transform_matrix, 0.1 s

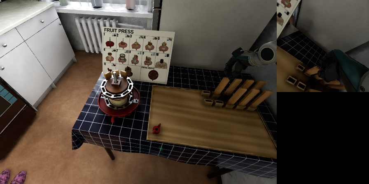R 617 -420 174, 0 0 -100, 100 -8 0, 22, tips 15 28 124, 24 65 125, 6 66 125, -10 41 66, -22 39 60. Base. Camera 131 -2 598, 65 3 -76, 4 -100 0
matrix: 0.081 0.997 0.002 0.617 0.997 -0.081 -0.001 -0.420 0.000 0.002 -1.000 0.174; gripper: 0.022; thumb: 0.015 0.028 0.124; index: 0.024 0.065 0.125; middle: 0.006 0.066 0.125; ring: -0.010 0.041 0.066; little: -0.022 0.039 0.060
base: 0.000 0.000 0.000

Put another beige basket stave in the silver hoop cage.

matrix: 0.084 0.996 0.002 0.616 0.996 -0.084 -0.003 -0.419 -0.003 0.003 -1.000 0.166; gripper: 0.019; thumb: 0.015 0.030 0.124; index: 0.024 0.063 0.125; middle: 0.006 0.063 0.125; little: -0.021 0.039 0.059
